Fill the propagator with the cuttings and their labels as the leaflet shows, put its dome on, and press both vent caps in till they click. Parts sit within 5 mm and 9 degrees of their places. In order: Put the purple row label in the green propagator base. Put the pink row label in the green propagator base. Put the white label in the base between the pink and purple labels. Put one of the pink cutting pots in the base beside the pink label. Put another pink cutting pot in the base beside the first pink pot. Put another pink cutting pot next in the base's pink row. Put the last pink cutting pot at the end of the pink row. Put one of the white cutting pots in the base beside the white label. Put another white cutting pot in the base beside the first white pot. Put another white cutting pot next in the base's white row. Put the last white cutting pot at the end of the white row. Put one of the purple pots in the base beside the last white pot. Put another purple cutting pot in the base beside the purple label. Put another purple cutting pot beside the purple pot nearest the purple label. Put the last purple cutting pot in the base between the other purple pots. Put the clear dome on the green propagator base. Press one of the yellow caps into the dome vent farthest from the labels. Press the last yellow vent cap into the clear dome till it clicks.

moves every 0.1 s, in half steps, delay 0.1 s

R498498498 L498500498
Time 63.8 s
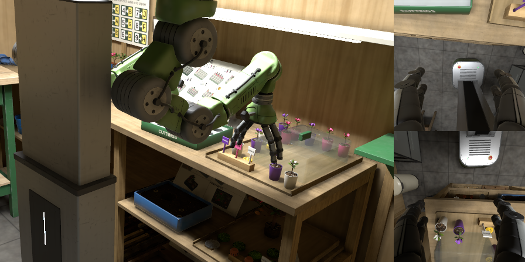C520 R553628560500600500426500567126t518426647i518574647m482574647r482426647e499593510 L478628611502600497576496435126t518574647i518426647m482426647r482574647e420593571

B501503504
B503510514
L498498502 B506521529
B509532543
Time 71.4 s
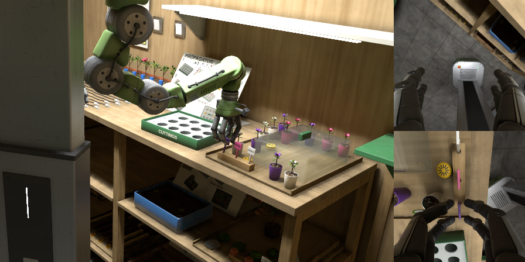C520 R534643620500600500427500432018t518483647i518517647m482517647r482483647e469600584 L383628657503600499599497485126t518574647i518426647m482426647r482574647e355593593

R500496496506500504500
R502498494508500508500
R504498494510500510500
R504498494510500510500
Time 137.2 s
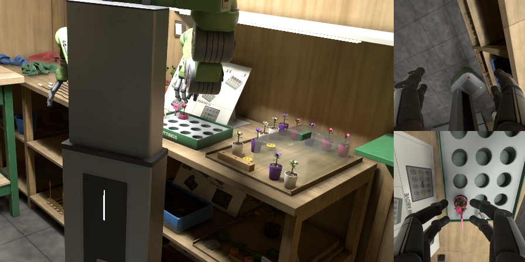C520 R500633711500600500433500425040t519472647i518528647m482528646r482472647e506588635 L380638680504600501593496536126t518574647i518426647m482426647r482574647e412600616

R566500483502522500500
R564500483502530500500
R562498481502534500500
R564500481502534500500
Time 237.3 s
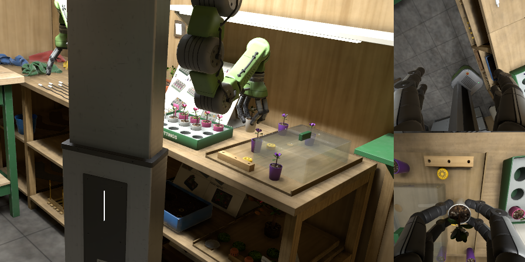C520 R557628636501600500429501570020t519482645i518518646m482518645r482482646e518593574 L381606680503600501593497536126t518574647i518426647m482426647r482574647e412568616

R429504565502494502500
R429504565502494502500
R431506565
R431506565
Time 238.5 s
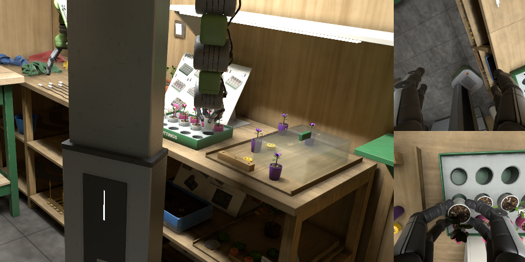C520 R522641669501600499425502566020t519482645i518518645m482518645r482482646e515597594 L380606680504600501593496536126t518574647i518426647m482426647r482574647e412568616

Re500478494
Re500476498
hold
R502500498
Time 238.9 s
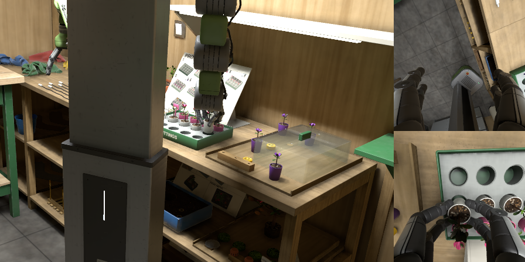C520 R522644669501600500425500566020t519482645i518518645m482518645r482482646e515598593 L380606680504600501593496536126t518574647i518426647m482426647r482574647e412568616

R502502498
R502504498
R502506498
R504508498i501487496m501488496r501514495
R504510498i501487496m501488496r501514495
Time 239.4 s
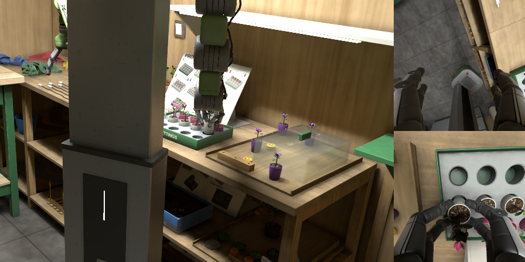C520 R523645669501600500425500566020t519482645i518518645m482518645r482482646e515598593 L380606680504600501593496536126t518574647i518426647m482426647r482574647e412568616

R502510498i501487495m501488495r501514494
R500510500i501487495m501488495r501514494
R500510500i501487495m501488495r501514494
R500510498i501487495m501488496r501514495
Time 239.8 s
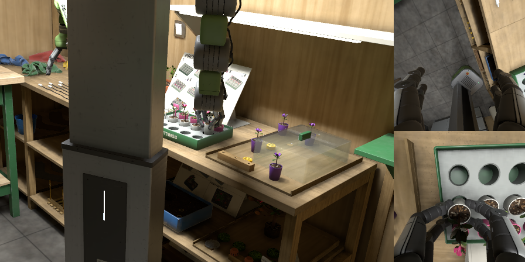C520 R523647669501600500425500566020t519482645i518518646m482518645r482482645e515598593 L380606680504600501593496536126t518574647i518426647m482426647r482574647e412568616

R500510498i501487495m501488496r501514495
R500510498i501487495m501488496r501514495
R502510498i501487495m501488496r501514495
R502510496i501487495m501488496r501514495
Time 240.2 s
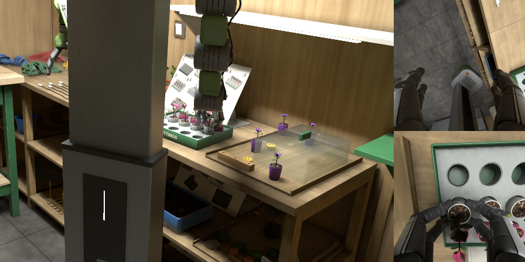C520 R523650670501600500425500566020t519482645i518518645m482518645r482482645e515598592 L380606680504600501593496536126t518574647i518426647m482426647r482574647e412568616

R502510496i501487495m501488496r501514495
R502512498i501487495m501488496r501514495
R500510498i501487495m501488496r501514495
R500508498i501487495m501488496r501514495
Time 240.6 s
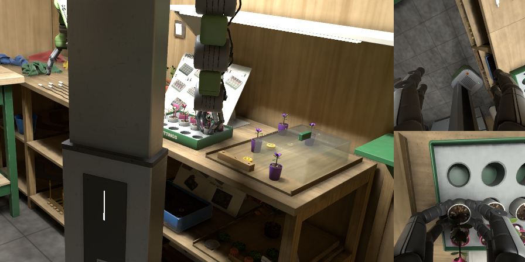C520 R523652669501600500425500566020t519482645i518518645m482518645r482482645e515599592 L380606680504600501593496536126t518574647i518426647m482426647r482574647e412568616

R500498498i501488495m501488496r501514495
Ri501488496m501488496r501514495
Rt499508497i501488496m501488496r501514495
Ri501487495m501488496r501514495
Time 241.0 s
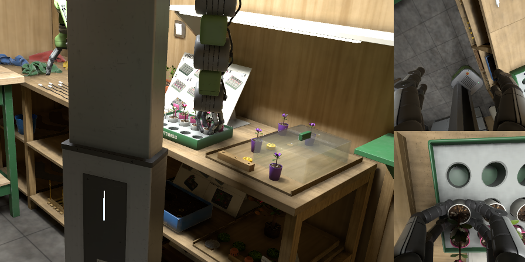C520 R523652669501600500425500566020t519482645i518518645m482518645r482482645e515599592 L380606680504600501593496536126t518574647i518426647m482426647r482574647e412568616

Ri501487495m501488496r501514495
Ri501487495m502488496r501514495
Rt499506498i501490497m501490497r501511496
R500500496t500502499i500496499m500496499r500504499
Rt500499500i500501500m500501500r500499500
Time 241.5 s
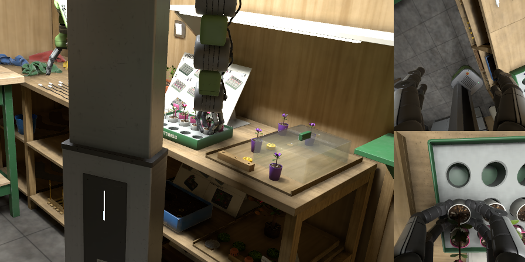C520 R523652669501600500425500566020t519482645i518518645m482518645r482482645e515599592 L380606680504600501593496536126t518574647i518426647m482426647r482574647e412568616

Rt500499500i500501500r500499500
Rt500498500i500502500m500502500r500498500
Rt500498500i500502500m500502500r500498500
Rt500496500i500504500m500504500r500496500
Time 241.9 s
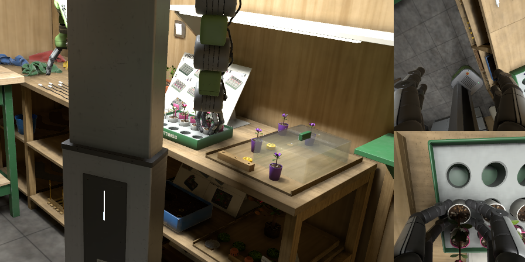C520 R523652669501600500425500566024t519480646i518519645m482520646r482480646e515599592 L380606680504600501593496536126t518574647i518426647m482426647r482574647e412568616

Ri500505500m500504500r500496500
Rm500504500r500496500
Ri500503500
Ri500502500
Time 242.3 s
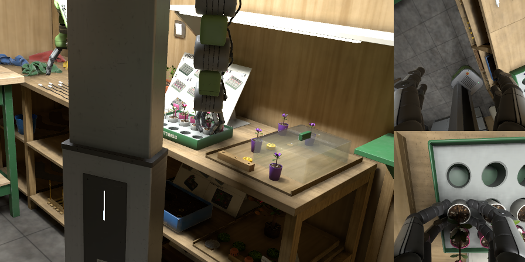C520 R523652669501600500425500566031t519476646i518523645m482523645r482477646e515599592 L380606680504600501593496536126t518574647i518426647m482426647r482574647e412568616

Rt500501500
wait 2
R502486498
R502470498i500500501
R502452500t500499500
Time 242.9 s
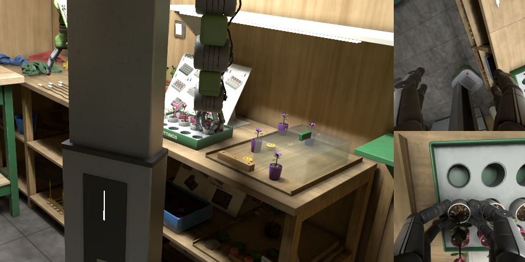C520 R523651669501600500425500566032t519477646i518525645m482525645r482475646e515599592 L380606680504600501593496536126t518574647i518426647m482426647r482574647e412568616

R502440496t500498501i500500501m500500501r500499501
R506422492t500498501i500501501m500501501
R514418484t500498501
R536444464i500501500
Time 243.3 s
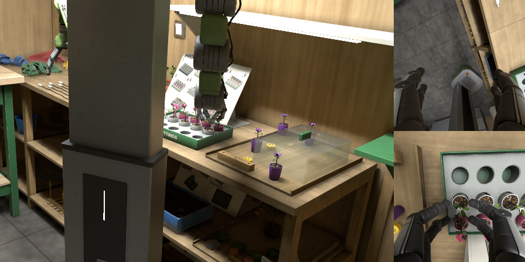C520 R524637668501600501425500566035t519475646i518526647m482525646r482474646e516597593 L380606680504600501593496536126t518574647i518426647m482426647r482574647e412568616

R559480441498502500500t500498500i500501500m500502500r500499500
R573498425498504500500
R573500421498504500500i500502500r500498500
R573500421498504500500
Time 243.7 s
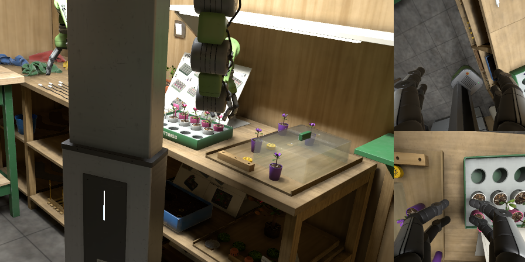C520 R535632657500600501426500567038t519473647i518527647m482527646r482473646e517597586 L380606680504600501593496536126t518574647i518426647m482426647r482574647e412568616

R571500425498504500500t500499500m500501500
R571500425498504500500r500499500
R571498423498504498500t500499500i500501500m500501500r500499500
R571498423498504498500
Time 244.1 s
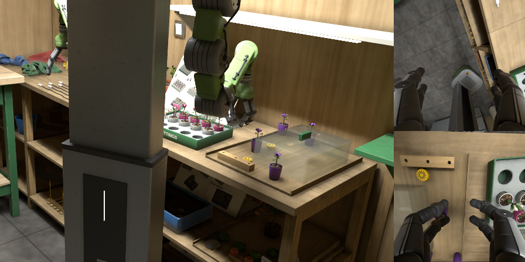C520 R550632642499600501428499569040t519472647i518528647m482528646r482472647e518597577 L381606680504600501593496536126t518574647i518426647m482426647r482574647e412568616

R569498423498504498500
R569498423498504498500
R569500421500504498500
R565502419500504500500
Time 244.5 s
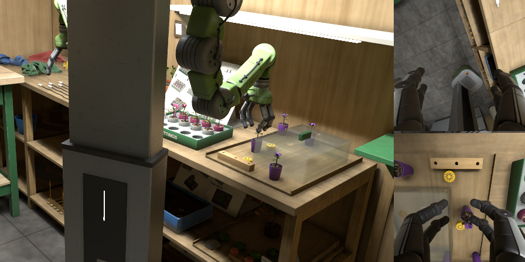C520 R564632626500600501430499571041t519472647i518529647m482528646r482471647e517596571 L381606680504600501593496536126t518574647i518426647m482426647r482574647e412568616

R559502415498504500500
R547502406498504498500
R535500400498504498500
R517500398
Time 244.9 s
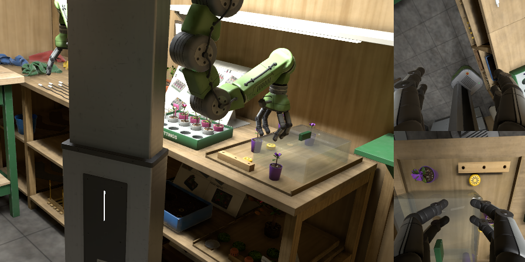C520 R575632609500600501432499573041t519472647i518529647m482528646r482471647e515596567 L381606680504600501593496536126t518574647i518426647m482426647r482574647e412568616

R503500400
R495502410
R493504424498502500500
R497508442
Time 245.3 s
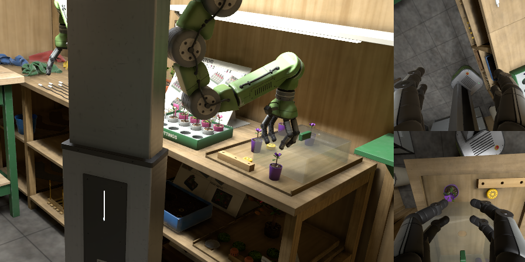C520 R576632590500600501433499574041t519472647i518529647m482528646r482471647e508594564 L381605679504600501593496536126t518574647i518426647m482426647r482574647e412568616

R498510460
R500508480
R500504492
hold
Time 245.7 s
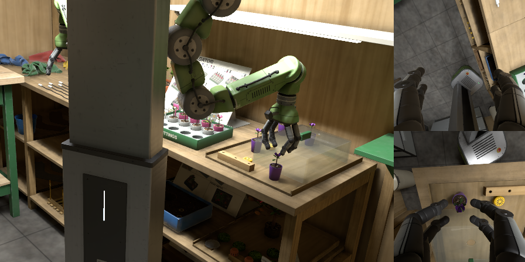C520 R576633583500600501433499574041t519472647i518529647m482528646r482471647e504594564 L381605680504600501593496536126t518574647i518426647m482426647r482574647e412568616

hold
R500504498
R500510498
R500518500
R500524500
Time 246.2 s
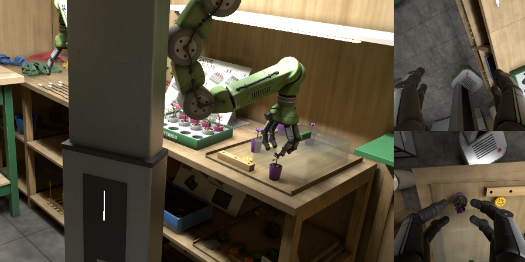C520 R576634583500600500433500574041t519472647i518529647m482528646r482471647e504595564 L381606680504600501593496536126t518574647i518426647m482426647r482574647e412568616

R500532498
R500536498
R500538498
R502538496500498498500
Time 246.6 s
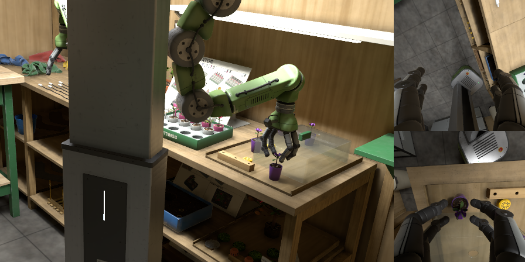C520 R576641583500600500433500574041t519472647i518529647m482528646r482471647e503597564 L381605680504600501593496536126t518574647i518426647m482426647r482574647e412568616

R500534496
R500528498
R500520500
R498514500
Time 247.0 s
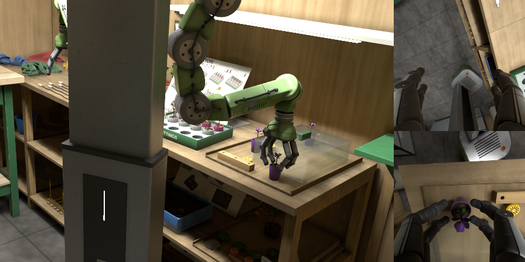C520 R576648583500600500433500574041t519472647i518529647m482528646r482471647e502598563 L381605680504600501593496536126t518574647i518426647m482426647r482574647e412568616

R498508500
hold
R500500498
hold
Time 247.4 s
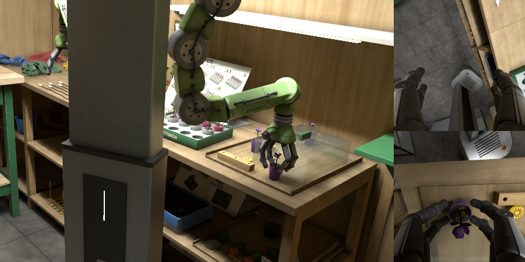C520 R576650583500600500433500574041t519472647i518529647m482528646r482471647e501599563 L381605680504600501593496536126t518574647i518426647m482426647r482574647e412568616

Rt500506500i500494500m500495500r500505500
Rt500511500i500488500m500489500r500511500
Rt500512500i500488500m500489500r500512500
Rt500505500i500489500m500489500r500511500
Ri500497499m500497499r500503499
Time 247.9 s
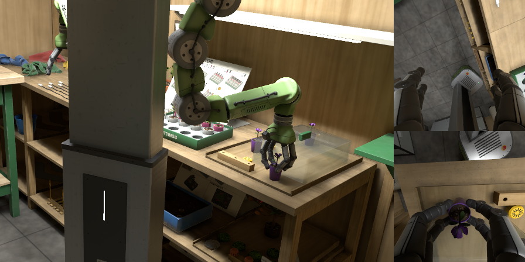C520 R576650583501600500433500574023t519481647i518520647m482521647r482479647e501599563 L381605680504600501593496536126t518574647i518426647m482426647r482574647e412568616

Rt499506497i500491496m500491496r500509496
Rt499511495i500485493m500486493r500515493
Rt500512495i500483493m500484494r500518493
Ri500484494r500516494
Rt500510496i500485494
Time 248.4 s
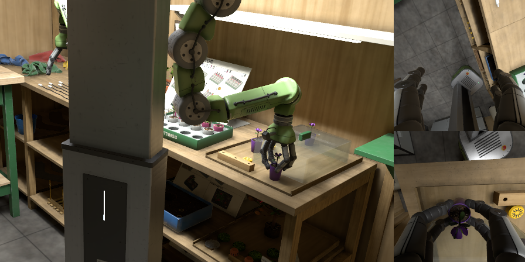C520 R576650583500600500433500574019t519483646i518518646m482519646r482481646e501599563 L381605680504600501593496536126t518574647i518426647m482426647r482574647e412568616

hold
hold
R500486500
R500472500
R500454500
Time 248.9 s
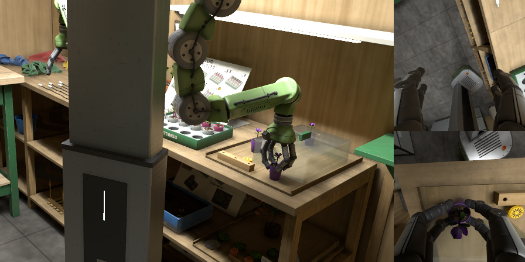C520 R576649583500600500432500574019t519483646i518518646m482519646r482481646e501599563 L381605680504600501593496536126t518574647i518426647m482426647r482574647e412568616

R500442498
R502426498
R502418502
R504430526
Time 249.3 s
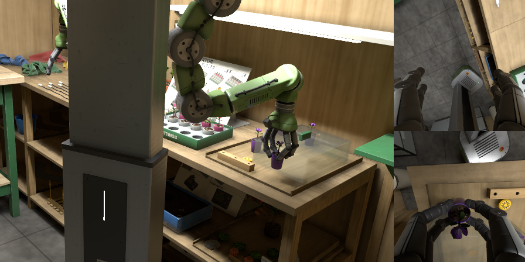C520 R576638583501600500433500574019t519483646i518518646m482519646r482481646e503596564 L381605680504600501593496536126t518574647i518426647m482426647r482574647e412568616

R507452554
R509474578
R509490588500498502500
R501498592500496500500
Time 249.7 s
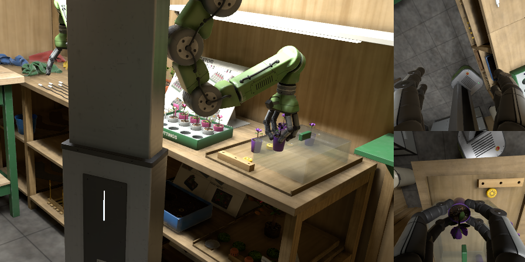C520 R577627593501600500433501574019t519483646i518518646m482519646r482481646e510592565 L380605679504600501593496536126t518574647i518426647m482426647r482574647e412568616

R489500592502496500500
R469500584502496500500
R451500574502496500500
R435502563502496500500
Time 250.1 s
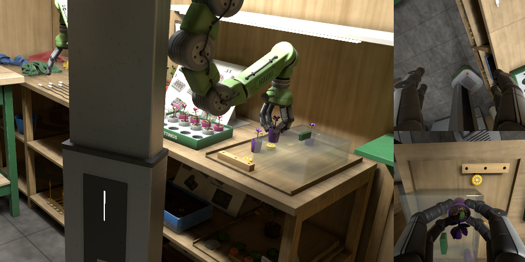C520 R575627612501600499431501572019t519483646i518518646m482519646r482481646e516592569 L381605680503600501593497536126t518574647i518426647m482426647r482574647e412568616

R423504557502496500500
R419504553502496502500
R419504551502496502500
R421506551502496502500
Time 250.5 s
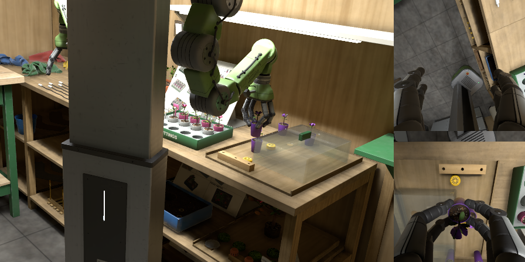C520 R560627625501600499429501570019t519483646i518518646m482519646r482481646e515593568 L380606680503600501593496536126t518574647i518426647m482426647r482574647e412568616

R421506551502496502500
R421504551502496502500
R419502553
R415504551502496502500
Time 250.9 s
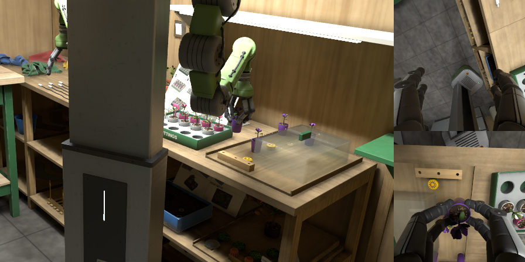C520 R544628636501600499427501568019t519483646i518518646m482519646r482481646e514594569 L381606680503600501593497536126t518574647i518426647m482426647r482574647e412568616

R415504551
R417504551
R421506551502498502500
R426518547
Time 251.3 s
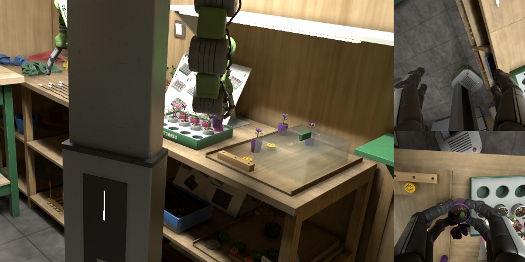C520 R527629647501600500425501567019t519483646i518517646m482519646r482481646e515595575 L381606680503600501593497536126t518574647i518426647m482426647r482574647e412568616

R434530539
R454542528
R474550516
R490546508
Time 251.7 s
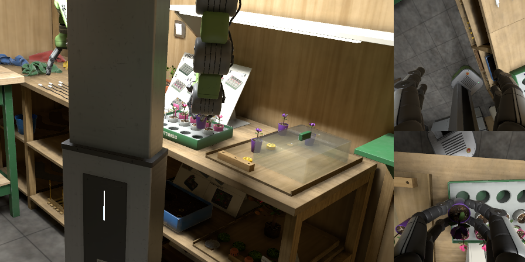C520 R513635656501600500425501566019t519483646i518517646m482519646r482481646e513598582 L380606680504600501593496536126t518574647i518426647m482426647r482574647e412568616

R496536502
R500520498
hold
hold
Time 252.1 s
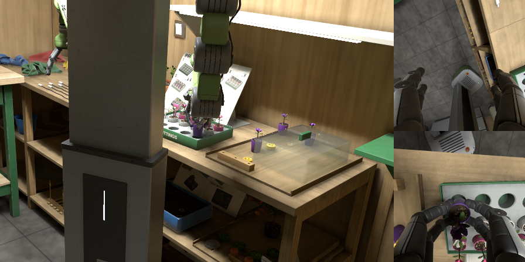C520 R512643657500600500425500566019t519483646i518517646m482518646r482481646e513600581 L380606680504600501593496536126t518574647i518426647m482426647r482574647e412568616

hold
hold
R502502498
R502504498
R502506496
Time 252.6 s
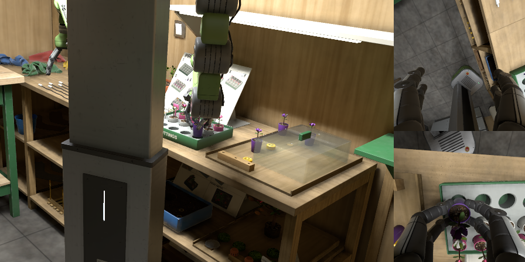C520 R512644657500600500425500566019t519483646i518517646m482518646r482481646e513601581 L380606680504600501593496536126t518574647i518426647m482426647r482574647e412568616

R504508494t499510497i501486495m501486495r501516494
R504510494
R502510494
R502510496
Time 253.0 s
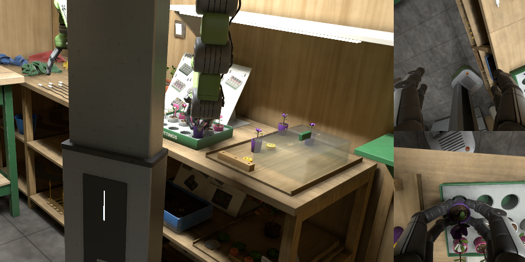C520 R512645656500600500425500566019t519483646i518517646m482519646r482481646e513601580 L380606680504600501593496536126t518574647i518426647m482426647r482574647e412568616

R502510496
R502510498
R500510498
R500510498
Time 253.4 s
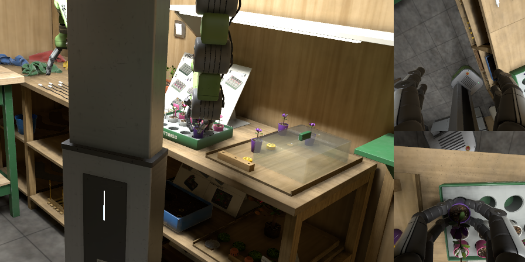C520 R512648656500600500425500566019t519483646i518517646m482519646r482481646e513601580 L380606680504600501593496536126t518574647i518426647m482426647r482574647e412568616

R500510496i501486495m501485495r501516494
R500510496i501486495m501486495r501516494
R502510498i501486495m501486495r501516494
R502510498t498510496i501486495m501486495r501516494
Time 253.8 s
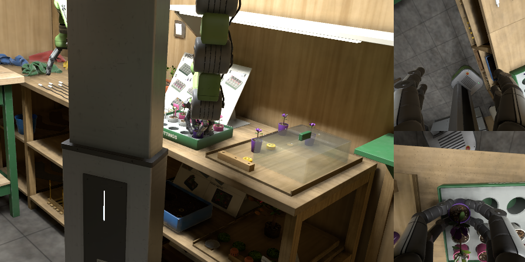C520 R512650656500600500425500566019t519483646i518518646m482519646r482481646e513602579 L380606680504600501593496536126t518574647i518426647m482426647r482574647e412568616

R502510498i501486495m501485495r501516494
R502510498i501486495m501485495r501516494
R500498498i501486495m501485495r501515494
R502498496i501486495m501485495r501515494
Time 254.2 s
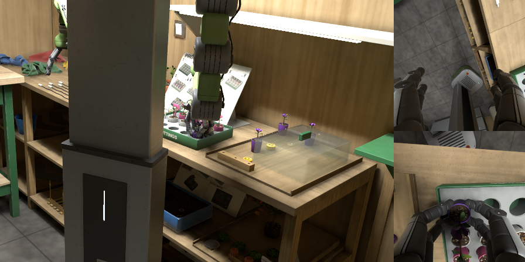C520 R512652656500600501425500566018t519483646i518517646m482519646r482481646e513602579 L380606680504600501593496536126t518574647i518426647m482426647r482574647e412568616

Ri501486495m501485495r501515494
Ri501486495m501485495r501515495
Ri501486495m501485495r501515495
Ri501486495m501485494r501515494
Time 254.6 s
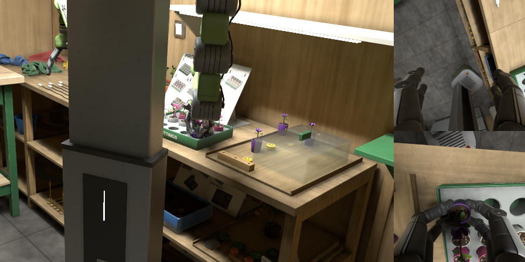C520 R513652656500600500425500566019t519483646i518518646m482519646r482481646e513602579 L380606680504600501593496536126t518574647i518426647m482426647r482574647e412568616

Rt499508497i501488496m501487496r501513496
Rt500503499i500495499m500494499r500506499
Rt500499500i500501500m500501500r500499500
Rt500499500
Rt500498500i500501500m500502500r500498500
Rt500498500i500502500m500502500r500498500
